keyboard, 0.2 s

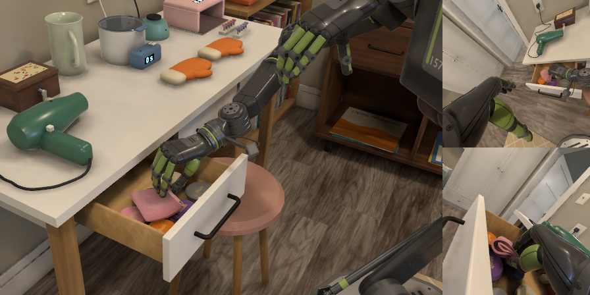R -86 656 818, -43 85 -31, -68 -53 -51, 7, tips 17 29 126, 22 52 126, 4 50 126, -13 47 121, -27 49 110. L 170 322 728, 0 100 0, 96 0 28, 96, tips 15 12 123, 21 -106 124, 4 -106 125, -13 -107 122, -28 -104 102. Camera 706, 3 55 83, 100 -5 0

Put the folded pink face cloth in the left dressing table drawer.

R> f3 w4 i1 l1 x7
